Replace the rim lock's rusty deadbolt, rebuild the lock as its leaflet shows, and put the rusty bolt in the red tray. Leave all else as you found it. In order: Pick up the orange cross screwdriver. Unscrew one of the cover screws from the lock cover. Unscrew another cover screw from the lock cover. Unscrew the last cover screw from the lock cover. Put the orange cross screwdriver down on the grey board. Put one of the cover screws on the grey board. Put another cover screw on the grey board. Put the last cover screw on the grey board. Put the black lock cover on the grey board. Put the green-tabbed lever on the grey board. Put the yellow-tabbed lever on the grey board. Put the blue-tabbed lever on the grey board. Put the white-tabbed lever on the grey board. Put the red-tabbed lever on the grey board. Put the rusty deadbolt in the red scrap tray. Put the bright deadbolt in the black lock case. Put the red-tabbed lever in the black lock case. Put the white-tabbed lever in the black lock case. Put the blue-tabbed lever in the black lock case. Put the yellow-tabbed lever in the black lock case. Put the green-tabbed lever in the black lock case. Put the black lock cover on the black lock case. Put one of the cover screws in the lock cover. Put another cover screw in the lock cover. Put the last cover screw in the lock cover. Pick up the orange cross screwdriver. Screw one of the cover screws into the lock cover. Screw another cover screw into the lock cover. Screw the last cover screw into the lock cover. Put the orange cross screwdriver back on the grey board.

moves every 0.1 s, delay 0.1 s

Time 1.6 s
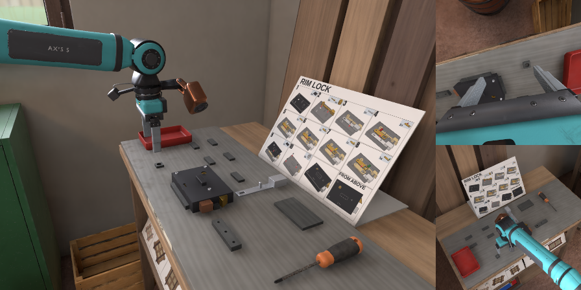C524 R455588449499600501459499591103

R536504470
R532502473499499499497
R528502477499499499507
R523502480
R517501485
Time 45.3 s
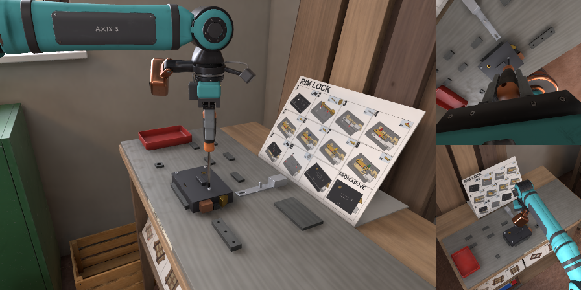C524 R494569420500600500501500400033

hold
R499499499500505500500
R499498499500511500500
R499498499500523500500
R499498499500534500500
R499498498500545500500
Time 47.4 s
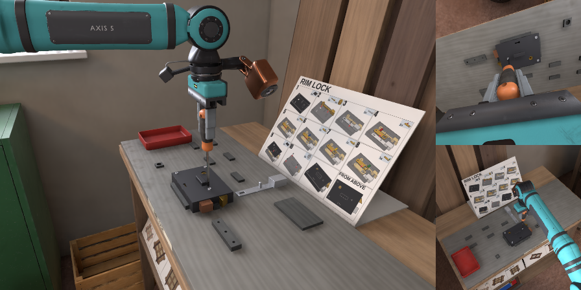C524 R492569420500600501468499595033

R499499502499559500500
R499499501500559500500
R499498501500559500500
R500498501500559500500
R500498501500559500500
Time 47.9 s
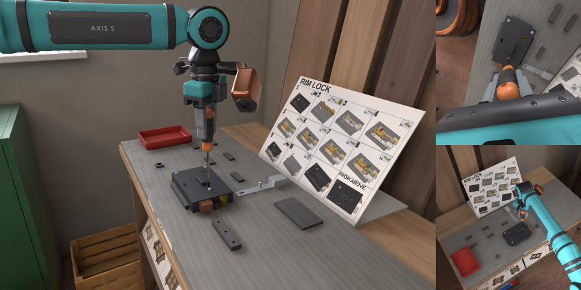C524 R493569421500600501555499583033

R501498501500558501500
R501498501500554501500
R501498500500547501500
R499499500500534500500
R499499499500523500500
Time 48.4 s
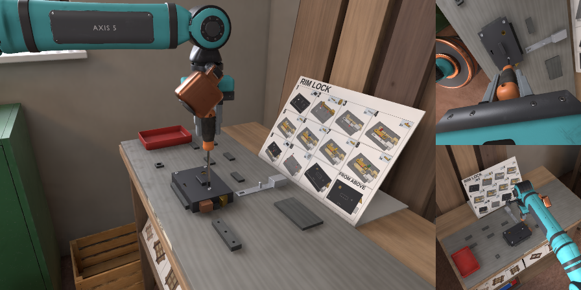C524 R493569421500600500599500517033

hold
R499498500500505500500
R499499500
hold
hold
hold
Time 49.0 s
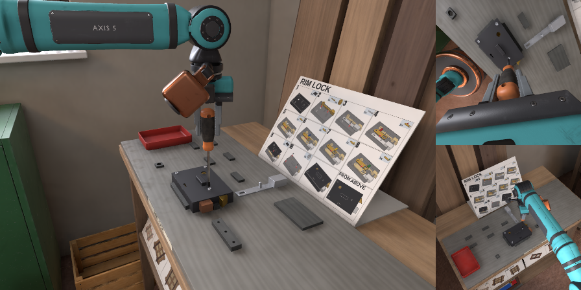C524 R493569421500600500600500502033

R499498500
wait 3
R499500500
R500502500
R499503500
R499504500
R498503500
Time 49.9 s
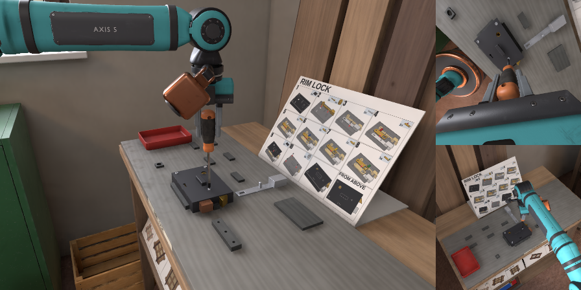C524 R493570421500600500600500502033

R498503500
R499501500500501501500
hold
hold
hold
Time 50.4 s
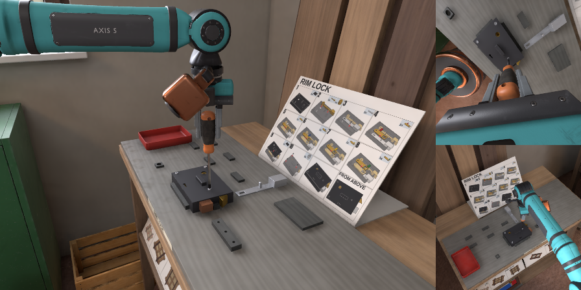C524 R493571421501600500600499501033

hold
R499501501500496501500
R499501500500491501500
R499501500500482501500
R497501500500473500500
R497501500500464500500
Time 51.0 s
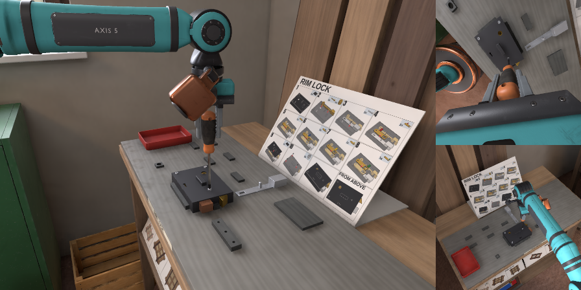C524 R494571421500600500599500515033

R497501500500459500500
R498501500500456501500
R498501499500455501500
R498501498501454501500
R497501498501454500500
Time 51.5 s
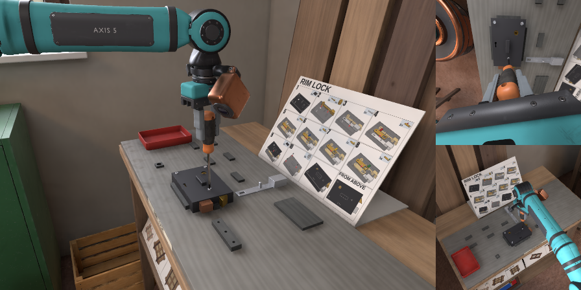C524 R493571421500600499571500571033

R497501498501455500500
R497501499500455500500
R498501500500455501500
R498501500500454501500
R498501500500454501500
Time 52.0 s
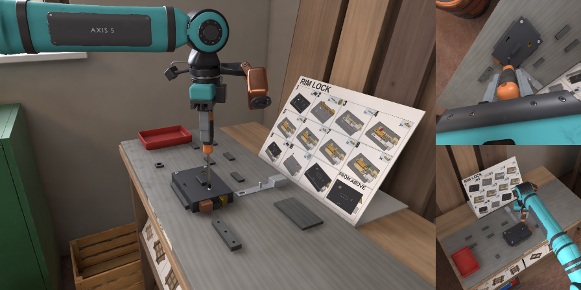C524 R493571420501600500510500600033

R498501498501454501500
R498501498501455501500
R499501498501455501500
R499501499500455501500
R499501499500454501500
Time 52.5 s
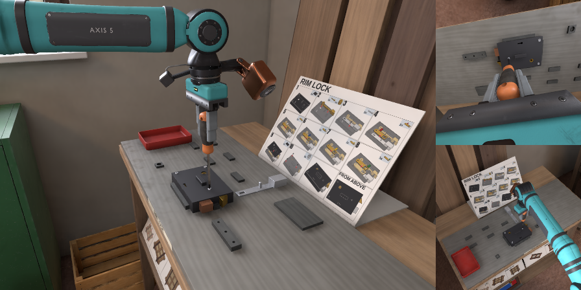C524 R493571420501600500444501583033

R499501499500454501500
R499501499500455501500
R501501499500455502500
R501501499500455502500
R501501499500454502500
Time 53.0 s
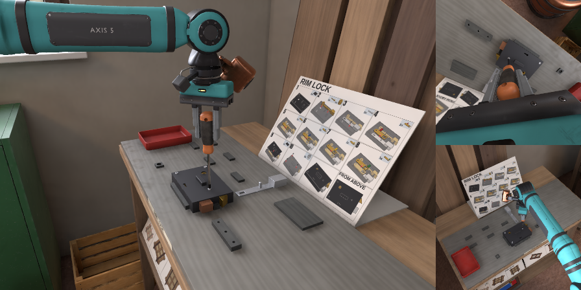C524 R493571420501600500404501528033

R500500500500454501500
R499500500500454500500
R500500500500455501500
R500501500500455501500
R500501502499455501500
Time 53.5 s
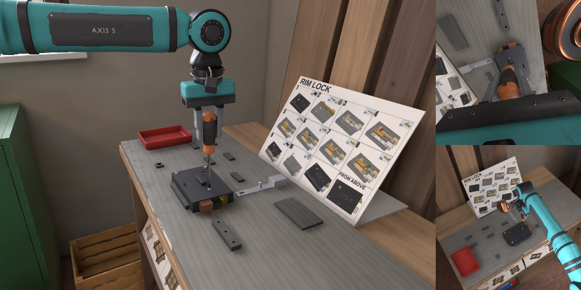C524 R494570419501600500409501459033

R500501502499454501500
R500501503499454501500
R499501501500455501500
R499501502500456501500
R499501500501459501500
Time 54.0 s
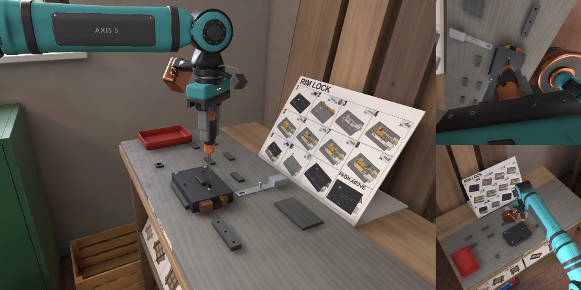C524 R494570420500600500456500410033

R498501501500463501500
R498501501500472501500
R499501501500482501500
R498501501500491501500
R498501501500496501500
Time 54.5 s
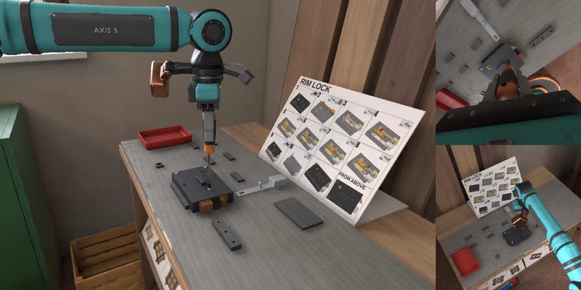C524 R494570420501600500499500400033

R498501501
hold
hold
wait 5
R499499500
R499497500
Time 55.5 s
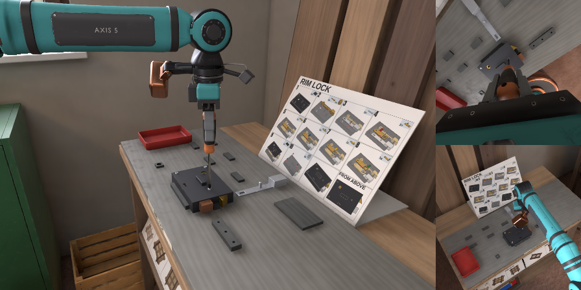C524 R494570420501600499501499400033

R499495500
R498493500
R498494499501505500500
R499496499500512500500
R499498499500525500500
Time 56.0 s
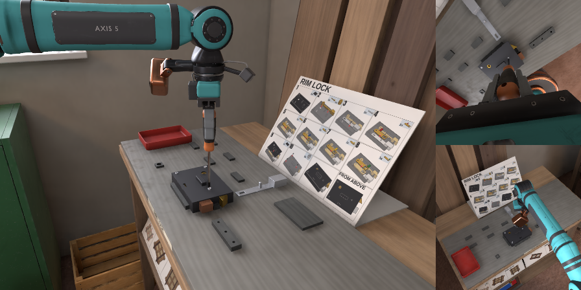C524 R494569420500600500500500400033

R499498499500538500500
R499499499500550500500
R499499498500557500500
R499499497501561500500
R497499498501563499500
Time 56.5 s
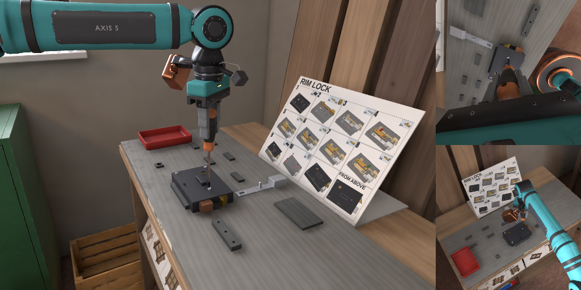C524 R494569420499600499444499417033

R497498499500564499500
R496498500500564499500
R498498500500564500500
R497498500500564500500
R497498500500564500500
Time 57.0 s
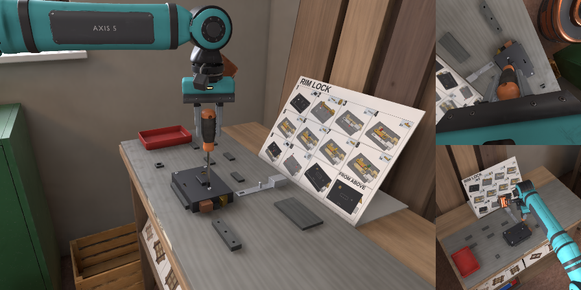C524 R493569419500600500400500500033

R496498500500564499500
R496498500500563499500
R498498502499563500500
R498498503499564500500
R499498503499564500500
